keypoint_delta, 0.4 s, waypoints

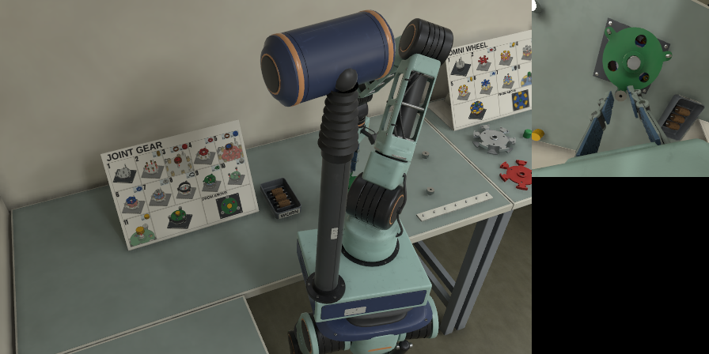R 239 1114 1264, 1 100 1, -56 1 -83, 33. Base. Camera 1224, -2 67 74, 100 2 0

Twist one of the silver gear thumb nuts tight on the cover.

R501501499452500507547499495 B500500500
